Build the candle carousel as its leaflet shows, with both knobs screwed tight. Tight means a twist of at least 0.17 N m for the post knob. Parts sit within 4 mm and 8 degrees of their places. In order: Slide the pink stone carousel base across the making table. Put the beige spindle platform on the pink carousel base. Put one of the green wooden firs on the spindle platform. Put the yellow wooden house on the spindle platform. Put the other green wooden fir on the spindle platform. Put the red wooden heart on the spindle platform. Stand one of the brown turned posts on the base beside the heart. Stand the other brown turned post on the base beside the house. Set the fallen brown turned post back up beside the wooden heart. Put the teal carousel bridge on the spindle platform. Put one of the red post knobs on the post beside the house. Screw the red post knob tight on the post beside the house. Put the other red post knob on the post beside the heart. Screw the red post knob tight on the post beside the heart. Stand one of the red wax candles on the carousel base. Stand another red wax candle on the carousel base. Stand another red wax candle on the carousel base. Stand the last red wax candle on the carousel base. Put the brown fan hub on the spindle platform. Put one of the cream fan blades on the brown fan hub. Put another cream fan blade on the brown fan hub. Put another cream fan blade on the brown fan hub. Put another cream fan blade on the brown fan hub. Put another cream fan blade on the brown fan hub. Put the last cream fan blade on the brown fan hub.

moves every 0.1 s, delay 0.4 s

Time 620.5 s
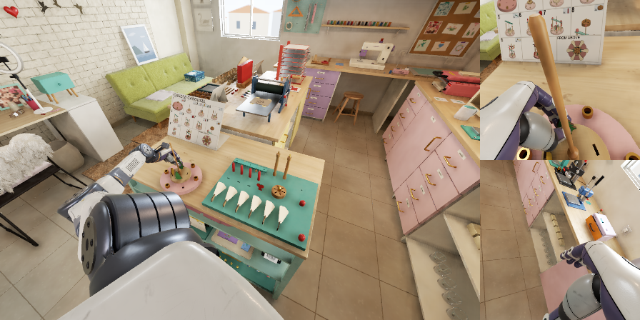C542 R613575276500600500592500538096t515488623i521606624m504606625r487607622l472604602e626541191 L419660418545589507511502401000t515461624i524448626m507447625r490457556l478458551e406599311 E551542

L500507500
L501505500
L501503500
hold
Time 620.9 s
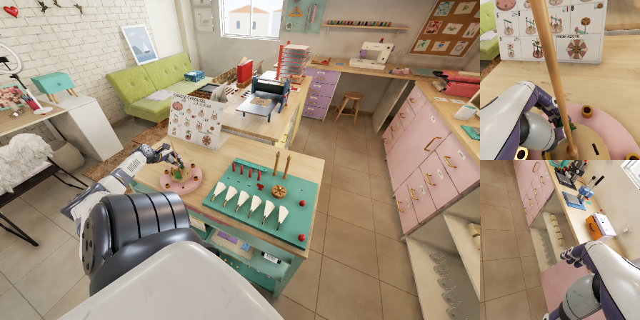C542 R613575276500600500592500538096t515488623i521606624m504606625r487607622l472604602e626541191 L420662418545589507511502401000t515461624i524448626m507447625r490457556l478458551e407599312 E551542

hold
hold
hold
hold
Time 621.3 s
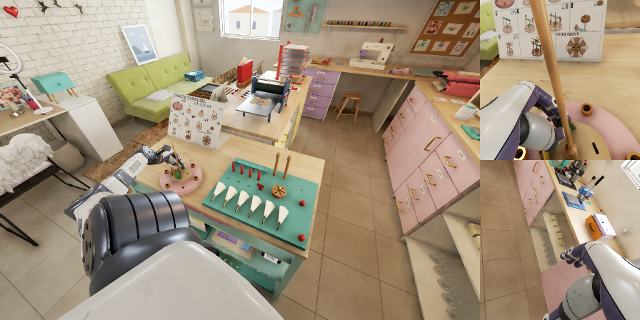C542 R613575276500600500592500538096t515488623i521606624m504606625r487607622l472604602e626541191 L420664418545589507511502401000t516461624i524448626m507447625r490457556l478458551e408600312 E551542

L499502499
hold
L500500500
hold
hold
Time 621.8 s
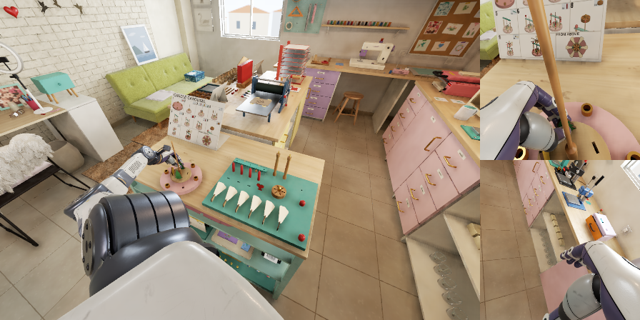C542 R613575276500600500592500538096t515488623i521606624m504606625r487607622l472604602e626541191 L420664418545589507511502401000t516461624i524447626m507447625r490457556l478458551e408601312 E551542

hold
hold
hold
L497501499500493500500
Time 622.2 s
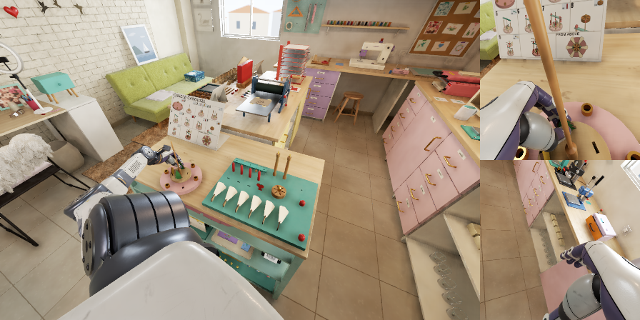C542 R613575276500600500592500538096t515488623i521606624m504606625r487607622l472604602e626541191 L420664418545589507511502401000t516461624i524447626m507447625r490457556l478458551e408601312 E551542

L495501498500485500500
L494501495499479500500e488497483
L494501494500476500500e492502482
L494501494500474500500e499512481
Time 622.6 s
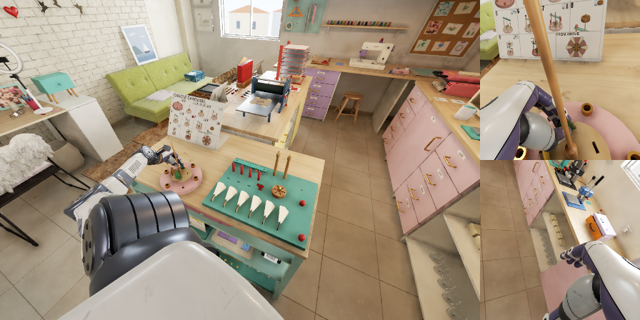C542 R613575276500600500592500538096t515488623i521606624m504606625r487607622l472604602e626541191 L420664418545589507511502401000t516461624i524447626m507447625r490457556l478458551e408600312 E551542

L495501494500473500500
L495501493500471500500
L494501492500469500500
L494501491500468500500
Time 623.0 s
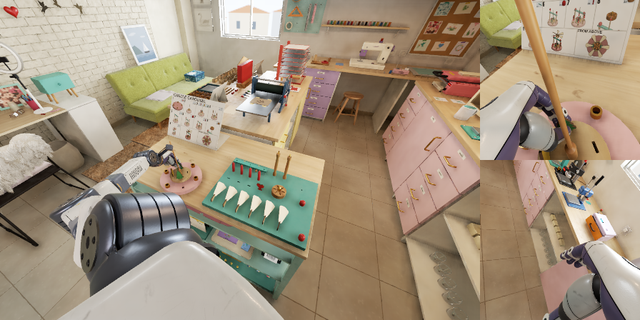C542 R613575276500600500592500538096t515488623i521606624m504606625r487607622l472604602e626541192 L417664417542589518536502407000t516461624i524447626m507446625r490457556l478458551e404599306 E551542

L496501490500467500500
L498501490500468500500e531527501
L499501490500467500500e531522506
L500501490499467500500e531518511
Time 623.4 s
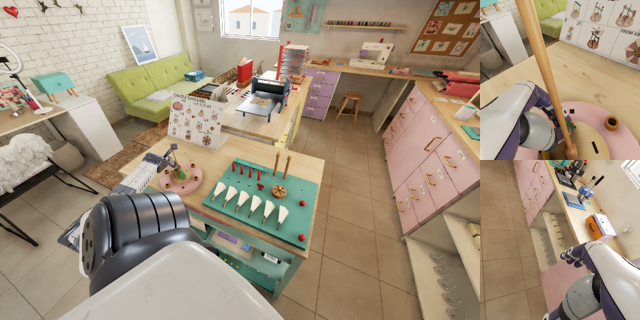C542 R613576276500600500592500538096t515488623i521606624m504606625r487607622l472604602e626541192 L415664415532589533569502428000t516461624i524447626m507446625r490457556l478458551e410611299 E551542

L502501491499467500500e533515516
L503501491499470500500
L503501493499475500500
L503501495499482500500
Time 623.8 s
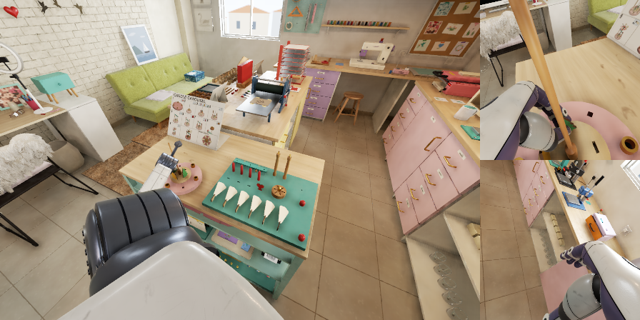C542 R613575276500600500592500538096t515488623i521606624m504606625r487607622l472604602e626541192 L413663411515589544593502464000t516461624i524447626m507446625r490457556l478458551e422622298 E551542

L502501497
L501501499500497500500
hold
hold
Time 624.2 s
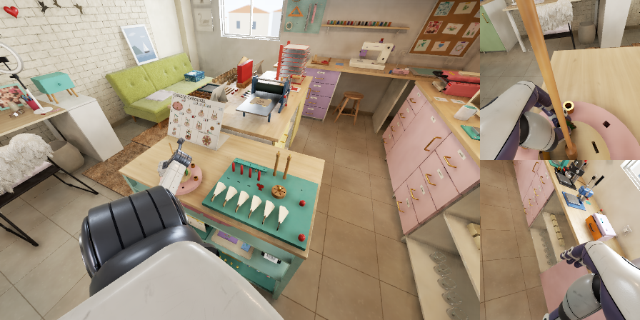C542 R613575276500600500592500538096t515488623i521606624m504606625r487607622l472604602e626541191 L412663408496589546600502504000t516461624i524447626m507446625r490457556l478458551e433627304 E551542

Lt501488496i498507497m499506497
Lt501495499i499503499m499502499
Lt500501500i500499500m500499500
Lt500503500i500497500m500497500
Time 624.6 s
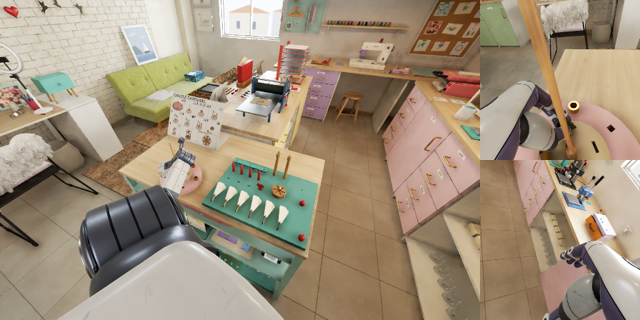C542 R613575276500600500592500538096t515488623i521606624m504606625r487607622l472604602e626541192 L413663407492589545599502513000t516461624i524447626m507446625r490457556l478458551e436627306 E551542

Lt500505500i500496500m501496500
Lt500509500i501489500m500491500r500502504l501502502
Lt500506500i500491500m500493500r500501503l500501503
Lr500502506l500502506
Li500499500r500500504
Lr500500504l500500503
